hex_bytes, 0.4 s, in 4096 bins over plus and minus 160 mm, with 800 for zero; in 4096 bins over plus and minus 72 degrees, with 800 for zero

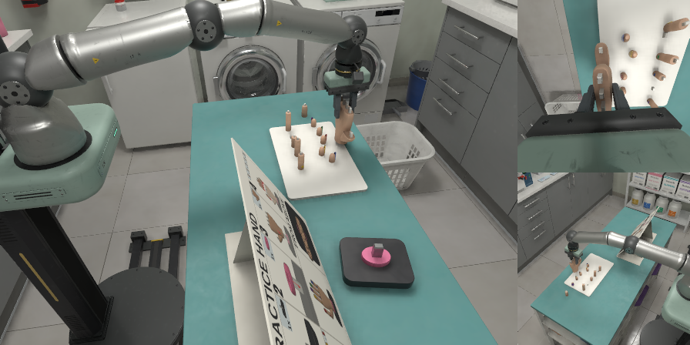R 218 510 870, 4 100 1, -99 4 -16, 31. Base. Camera 623, -3 64 77, 100 5 0

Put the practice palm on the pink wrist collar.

B0B8835E88027F46C6FFF800800800
